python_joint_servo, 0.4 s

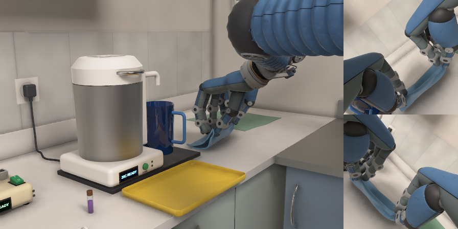R joints 128 29 -4 87 89 -24 -138, 822 -468 74, 26 4 -97, 87 41 25, 0, tips 26 58 199, 37 79 199, 7 81 199, -22 80 194. L joints 89 -19 77 57 -139 -72 86, 786 -302 73, 27 4 -96, -96 6 -27, 0, tips 26 -63 199, 38 -87 201, 7 -85 200, -22 -80 193. Torso joints 309. Camera 145 712 371, 61 -76 -21, -78 -63 -1
right.servo_j([2.239, 0.503, -0.070, 1.525, 1.557, -0.419, -2.406])
right.gripper.move(0.000)
right.move_thumb(0.026, 0.058, 0.199)
right.move_index(0.037, 0.079, 0.199)
right.move_middle(0.007, 0.081, 0.199)
right.move_ring(-0.022, 0.080, 0.194)
left.servo_j([1.547, -0.332, 1.350, 0.993, -2.422, -1.252, 1.506])
left.gripper.move(0.000)
left.move_thumb(0.026, -0.063, 0.199)
left.move_index(0.038, -0.087, 0.201)
left.move_middle(0.007, -0.085, 0.200)
left.move_ring(-0.022, -0.080, 0.193)
torso.move(0.309)

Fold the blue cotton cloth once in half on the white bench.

right.servo_j([2.233, 0.546, -0.075, 1.591, 1.582, -0.397, -2.487])
right.move_thumb(0.029, 0.086, 0.189)
right.move_index(0.036, 0.066, 0.194)
right.move_middle(0.008, 0.076, 0.196)
right.move_ring(-0.022, 0.081, 0.194)
left.servo_j([1.518, -0.336, 1.331, 1.045, -2.390, -1.281, 1.548])
left.move_thumb(0.029, -0.089, 0.189)
left.move_index(0.036, -0.069, 0.195)
left.move_middle(0.008, -0.077, 0.196)
